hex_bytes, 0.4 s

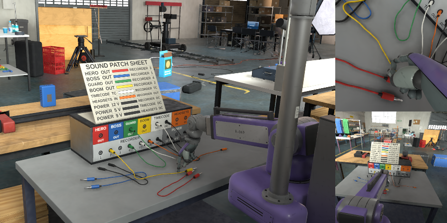R 125 718 1530, 26 90 -34, -54 43 72, 0, tips 33 78 94, 29 110 116, 5 29 74, -8 26 68, -19 29 64. Base. Camera 751, 1 28 96, 100 -4 0

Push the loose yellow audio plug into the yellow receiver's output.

7F87F57C4802804801FFF800800800800800800800800800800800800800800800800800800
